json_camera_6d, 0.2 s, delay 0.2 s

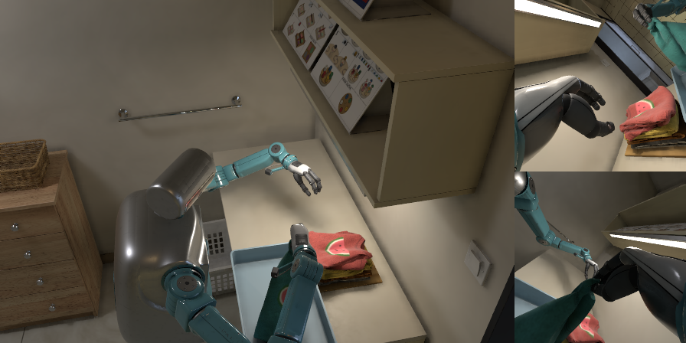R 121 213 1453, 4 27 96, -1 -96 27, 0, tips 15 41 123, 21 57 125, 5 55 124. L 212 77 1809, 47 88 0, -45 23 86, 38, tips 15 -20 124, 21 -73 125, 4 -73 125. Base. Camera 1378, -3 -80 -60
{"right": {"position": [0.121, 0.213, 1.453], "rotation": [-0.999, 0.019, 0.032, -0.009, -0.964, 0.266], "gripper": 0.000, "thumb": [0.015, 0.041, 0.123], "index": [0.021, 0.057, 0.125], "middle": [0.005, 0.055, 0.124]}, "left": {"position": [0.212, 0.077, 1.809], "rotation": [-0.762, 0.408, -0.502, -0.445, 0.233, 0.865], "gripper": 0.038, "thumb": [0.015, -0.020, 0.124], "index": [0.021, -0.073, 0.125], "middle": [0.004, -0.073, 0.125]}, "base": [0.000, 0.000, 0.000]}

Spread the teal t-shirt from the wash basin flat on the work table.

{"right": {"position": [0.108, 0.148, 1.429], "rotation": [-0.989, -0.052, 0.136, 0.068, -0.991, 0.118], "gripper": 0.000, "thumb": [0.017, 0.053, 0.117], "index": [0.020, 0.045, 0.121], "middle": [0.004, 0.053, 0.123]}, "left": {"position": [0.192, 0.065, 1.804], "rotation": [-0.762, 0.407, -0.503, -0.388, 0.335, 0.859], "gripper": 0.044, "thumb": [0.015, -0.018, 0.124], "index": [0.021, -0.076, 0.125], "middle": [0.004, -0.076, 0.125]}, "base": [0.000, 0.000, 0.000]}
